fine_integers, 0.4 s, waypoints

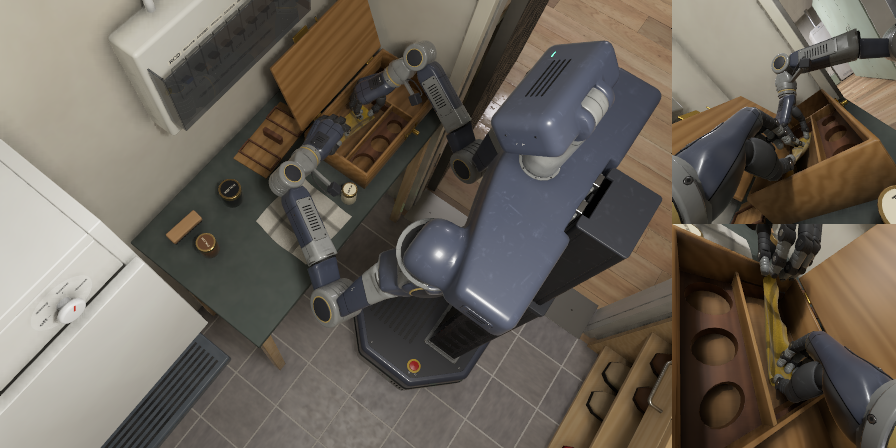R 469 -186 873, 2 3 -100, 67 74 3, 11, tips 17 37 122, 22 64 125, 4 61 125, -13 62 122, -27 64 109. L 452 -41 950, 5 -59 -81, -7 80 -59, 17, tips 15 -30 124, 21 -62 125, 4 -62 125, -13 -63 121, -27 -65 109. Base. Camera 65 541 2120, 20 -30 -93, -79 -61 3
46915,-18578,87262,11189,29242,522,1052,1687,3734,12226,2183,6430,12516,392,6141,12454,-1251,6248,12179,-2714,6450,10926,45155,-4076,94974,-1205,29582,-9713,1671,1531,-3038,12369,2107,-6208,12513,369,-6209,12526,-1283,-6290,12143,-2712,-6491,10881,0,0,0

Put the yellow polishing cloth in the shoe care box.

46848,-18977,86421,11299,29248,302,1587,1481,3116,12395,2117,6255,12497,385,6255,12510,-1250,6260,12179,-2721,6454,10924,45260,-3183,96002,-1274,29265,-10529,2239,1431,-2437,12569,2105,-6234,12493,371,-6124,12482,-1281,-6296,12141,-2704,-6497,10879,-10,18,1
